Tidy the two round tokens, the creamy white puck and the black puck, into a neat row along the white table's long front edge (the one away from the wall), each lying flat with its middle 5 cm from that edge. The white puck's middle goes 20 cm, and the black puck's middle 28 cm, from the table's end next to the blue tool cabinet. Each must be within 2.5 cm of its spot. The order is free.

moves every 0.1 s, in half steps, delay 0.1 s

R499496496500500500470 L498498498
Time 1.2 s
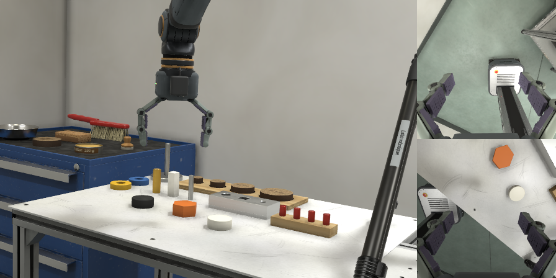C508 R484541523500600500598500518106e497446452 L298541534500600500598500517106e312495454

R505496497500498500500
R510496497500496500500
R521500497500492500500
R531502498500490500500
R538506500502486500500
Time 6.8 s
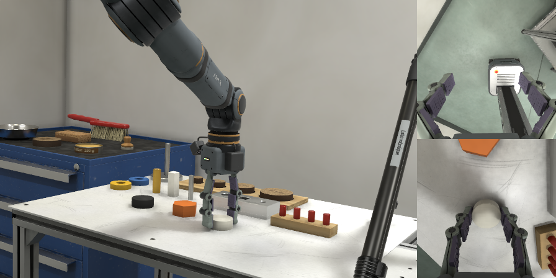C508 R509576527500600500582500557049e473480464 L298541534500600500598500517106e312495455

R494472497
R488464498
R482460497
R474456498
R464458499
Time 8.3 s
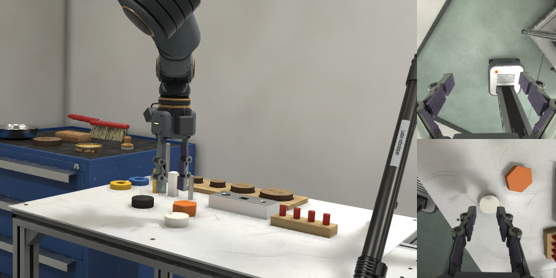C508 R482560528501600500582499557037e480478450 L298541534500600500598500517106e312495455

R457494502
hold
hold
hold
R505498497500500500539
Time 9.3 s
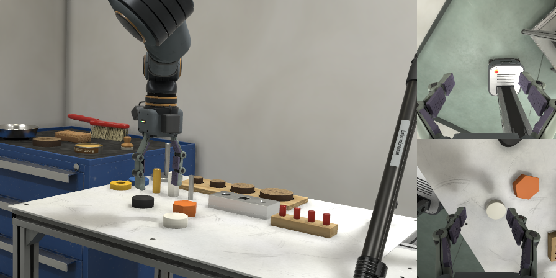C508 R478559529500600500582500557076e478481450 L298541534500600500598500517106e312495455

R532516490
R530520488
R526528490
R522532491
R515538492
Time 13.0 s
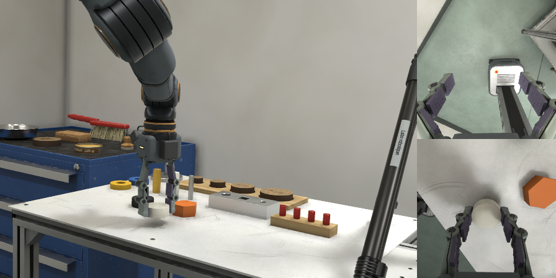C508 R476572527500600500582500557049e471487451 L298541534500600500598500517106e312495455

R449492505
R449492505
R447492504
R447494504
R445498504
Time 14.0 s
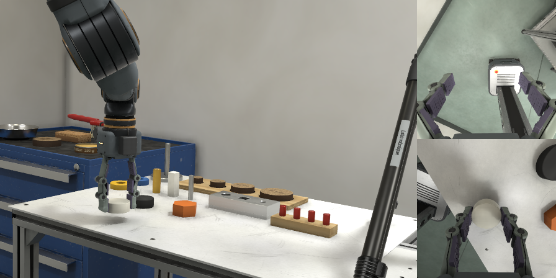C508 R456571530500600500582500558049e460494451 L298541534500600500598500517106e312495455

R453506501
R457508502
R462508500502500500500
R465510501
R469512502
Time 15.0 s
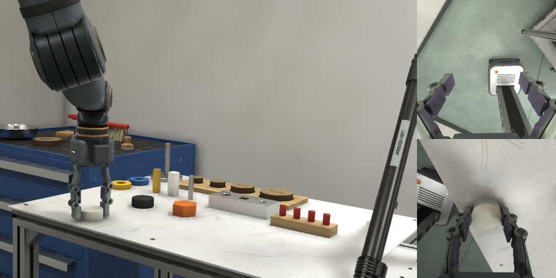C508 R443576532500600500582500558049e449499453 L298541534500600500598500517106e312495455

hold
hold
hold
R500498498
hold
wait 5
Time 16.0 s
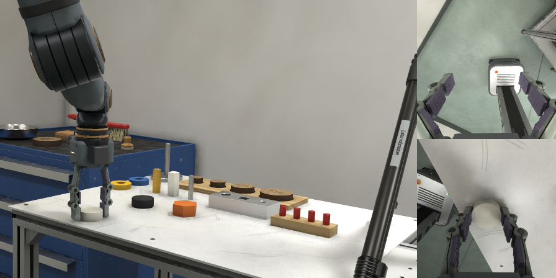C508 R443577532500600500582500557049e448499453 L298541534500600500598500517106e312495455

hold
R498498498500500500528
hold
hold
hold
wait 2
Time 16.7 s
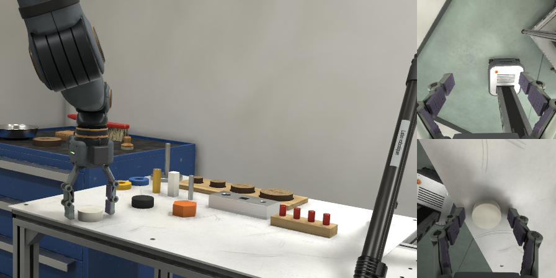C508 R443577532500600500582500557077e448499453 L298541534500600500598500517106e312495455

R500498498
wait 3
R500496498
R500490498
R498484498
R498476498
R498468498
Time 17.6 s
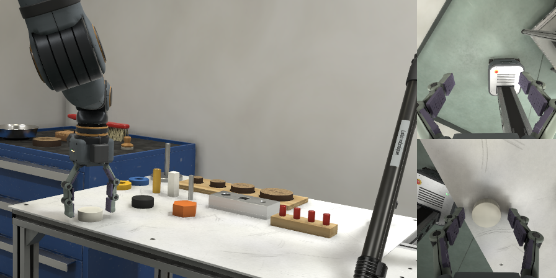C508 R443575532500600500582500557077e449499453 L298541534500600500598500517106e312495455

R502458502
R503452505
R511450510
R518450517
R526454528
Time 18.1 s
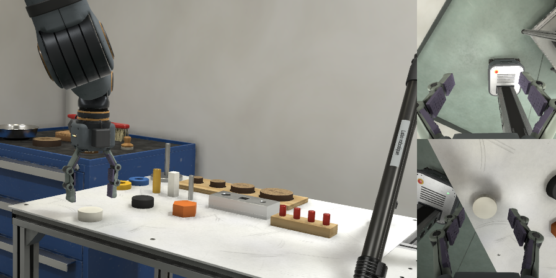C508 R444567533500600500582500557077e452498452 L298541534500600500598500517106e312495455

R532462541
R539472550
R543480555
R549486556
R551492556
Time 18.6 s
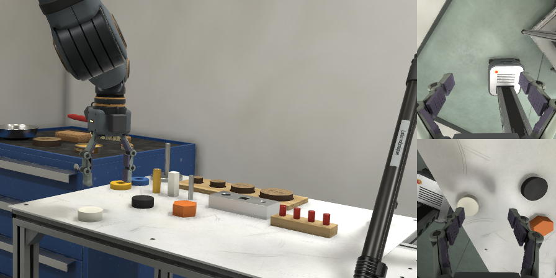C508 R451561542499600500582501558077e455495460 L298541534500600500598500517106e312495455

R549496556
R547500555
R545502553
R541504548
R536508544
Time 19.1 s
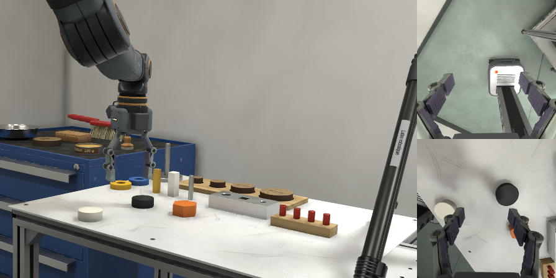C508 R461562553499600500582501557077e454490472 L298541534500600500598500517106e312495454

R531514539
R524518530
R517522523
R508522513
R503518507
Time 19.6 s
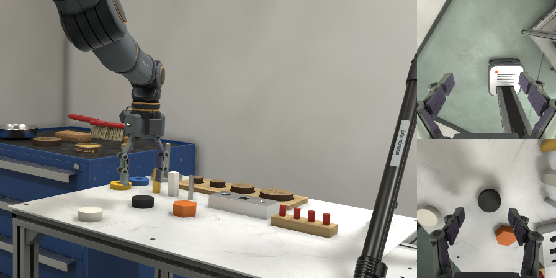C508 R466565560499600500582501557077e451484483 L298541534500600500598500517106e312495454

R500512502
hold
hold
hold
hold
R498502498
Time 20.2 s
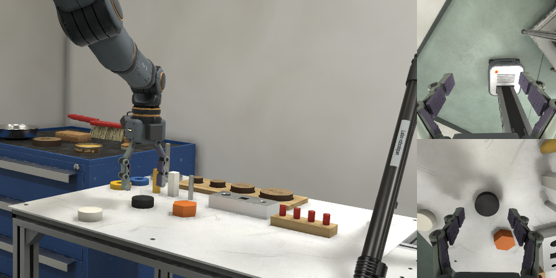C508 R467568561500600500582500558077e450482486 L298541534500600500598500517106e312495454

R498510498
R498518500
R500524500
R500526502
R496524499e474434565
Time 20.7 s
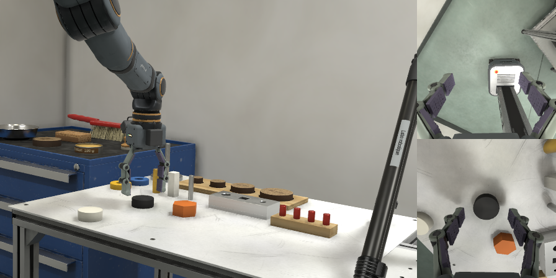C508 R467571562499600500582500557077e448479490 L298541534500600500598500517106e312495454

Re478444553
R495504495
R495496493
hold
hold
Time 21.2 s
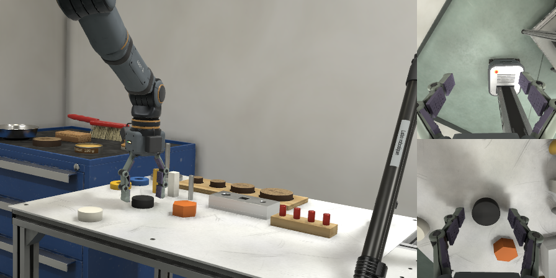C508 R466575562499600500582500558077e445471498 L298541534500600500598500517106e312496454

hold
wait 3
R499498494 L498500498
R499504494e498512498 L498508498e499506504
R499510494e498516498 L498512498e499510504
L498512498
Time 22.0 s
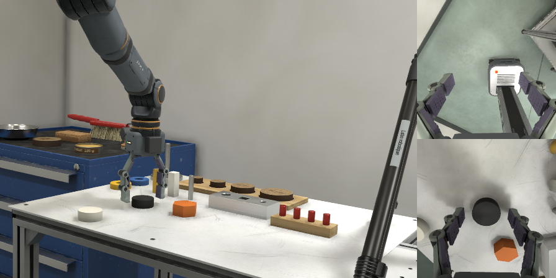C508 R466575562500600500582500558077e445471499 L298541534500600500598500517106e312496454

hold
hold
R497496493
L501498496
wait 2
R499494496500500500460
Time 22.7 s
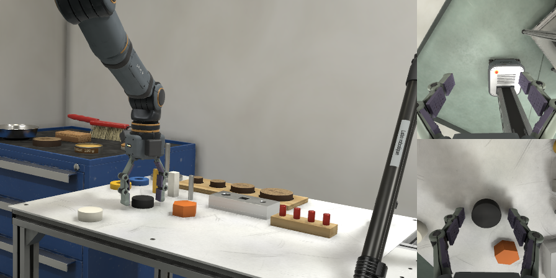C508 R466576562500600500582500557077e445472498 L298543534500600500598500517106e312497454

R499494496500500500460
R499494494500500500460
hold
R497496493500500500464
hold
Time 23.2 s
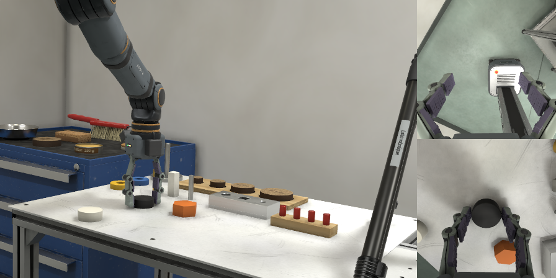C508 R467576562500600500582500557050e445473498 L298543534500600500598500517106e312497454

hold
hold
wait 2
R501492496e505522482
R499488494e512546461
R502484488e518556446
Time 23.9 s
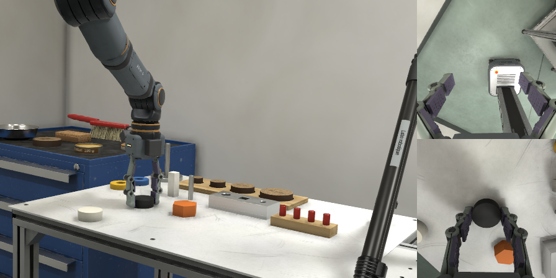C508 R467576562500600500582500557049e445473498 L298543534500600500598500517106e312497454

R501480482
R503480476
R502480472
R501482468
R497482463
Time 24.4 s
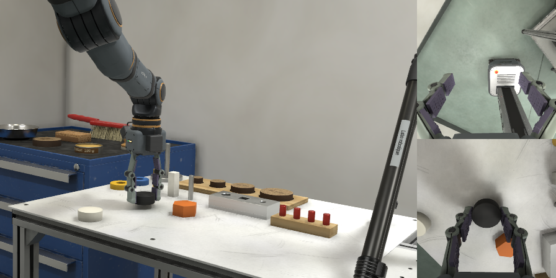C508 R467573559500600500582500557049e449484486 L298543534500600500598500517106e312497454

R498484459
R496484455
R495484453
R495484451
R493488449
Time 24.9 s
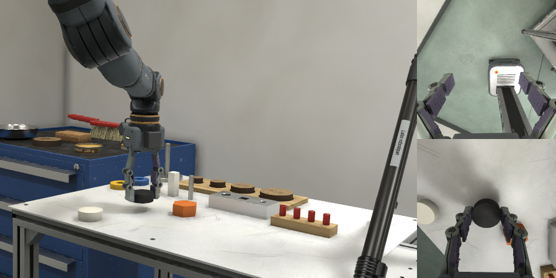C508 R467570551500600500582500557049e455490474 L298543534500600500598500517106e312497454

R494492445
R494494445
R494496447
R494496447
R494498447
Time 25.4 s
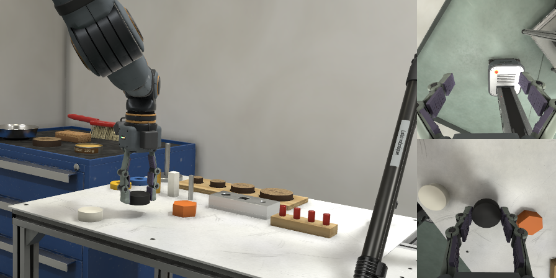C508 R466569541500600500582500557049e461493463 L298543534500600500598500517106e312497454

R492498446
R492500446
R491502448
R489506450
R488506454
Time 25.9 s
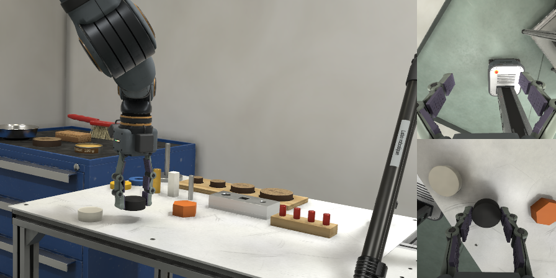C508 R464570531500600500582500557049e466492453 L298543534500600500598500517106e312497455

R488508456
R488510460
R485512462
R485514467
R486514472
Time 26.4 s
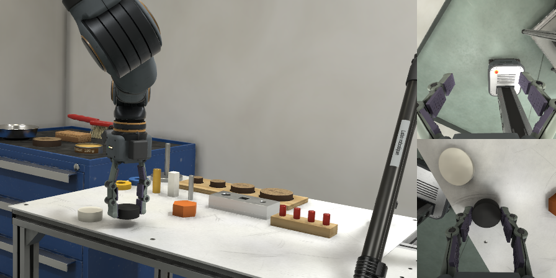C508 R462572523500600500582500558049e468492445 L298543534500600500598500517106e312497455

R485514478
R486512486
R487512490
R491510495
R492506497
